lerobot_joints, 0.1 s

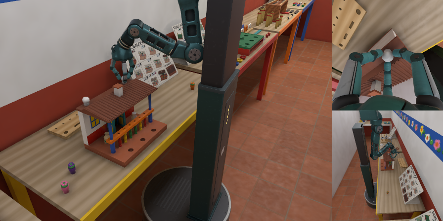R joints -26 -18 136 -9 -79 -168, 308 93 239, 1 0 -100, -97 -22 -1, 29, tips 0 -23 152, 19 11 152, -20 12 152. Torso joints 836. Base. Camera -396 1035 774, 39 -76 -53, -89 -46 0
{"j1.pos": -26.1, "j2.pos": -17.9, "j3.pos": 136.5, "j4.pos": -8.7, "j5.pos": -79.0, "j6.pos": -168.2, "grip.pos": 20, "thumb_x.pos": 0.0, "thumb_y.pos": -22.8, "thumb_z.pos": 152.0, "index_x.pos": 19.5, "index_y.pos": 11.2, "index_z.pos": 152.4, "middle_x.pos": -20.2, "middle_y.pos": 11.7, "middle_z.pos": 152.4, "t1.pos": 835.7, "forward.pos": 0.0, "left.pos": 0.0, "turn_left.pos": 0.0}

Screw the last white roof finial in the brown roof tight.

{"j1.pos": -26.2, "j2.pos": -17.9, "j3.pos": 136.4, "j4.pos": -8.8, "j5.pos": -79.1, "j6.pos": -168.1, "grip.pos": 17, "thumb_x.pos": 0.0, "thumb_y.pos": -22.7, "thumb_z.pos": 152.1, "index_x.pos": 19.7, "index_y.pos": 10.8, "index_z.pos": 152.4, "middle_x.pos": -15.5, "middle_y.pos": 9.2, "middle_z.pos": 152.4, "t1.pos": 835.7, "forward.pos": -0.1, "left.pos": 0.0, "turn_left.pos": 0.0}
